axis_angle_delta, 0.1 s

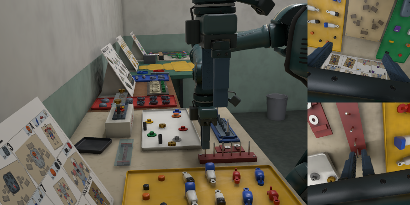R 386 2 57, 0 0 -100, -3 100 0, 14. L 426 376 305, 0 0 -100, 0 100 0, 110. Base. Camera 514 904 429, 2 -97 -26, -100 -1 -4

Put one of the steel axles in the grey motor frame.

right position: 0.0 -0.1 0.0; gripper: 0.0
base: 0.0 0.0 0.0
